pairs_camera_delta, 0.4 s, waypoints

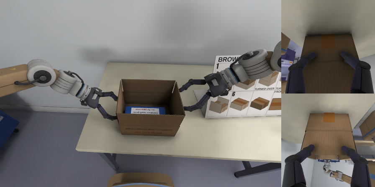R 172 19 499, -71 44 55, -3 76 -65, 75, tips 0 -46 146, 0 45 147. L -105 69 570, 71 47 53, 3 -76 64, 70, tips 0 44 146, 0 -43 147. Base. Head 0 50. Camera 568, 0 -64 -77

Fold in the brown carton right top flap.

R: position x=-56 y=+9 z=+14 rotation rx=+0.1 ry=+0.0 rz=+0.2 thumb thumb_x=+0 thumb_y=+0 thumb_z=+0 index index_x=+0 index_y=+0 index_z=+0 | L: position x=+2 y=+0 z=+0 rotation rx=+0.5 ry=+0.2 rz=+0.3 grip=-1 thumb thumb_x=+0 thumb_y=-1 thumb_z=+0 index index_x=+0 index_y=-1 index_z=+0 | base forward=+0 left=+0 turn_left=+0.0
